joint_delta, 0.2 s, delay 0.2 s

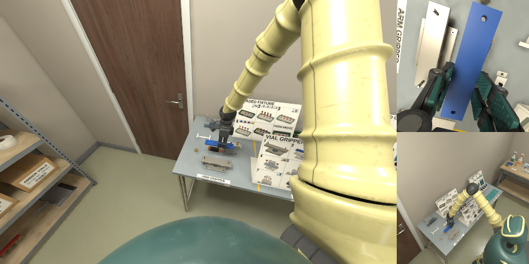R joints 139 14 0 118 -29 -21 -45, 638 -303 132, 1 0 -100, 89 -46 1, 39. Torso joints 775. Camera 131 -21 749, 71 -18 -68, -24 -97 0

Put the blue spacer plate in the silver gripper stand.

R507483497533502527513461
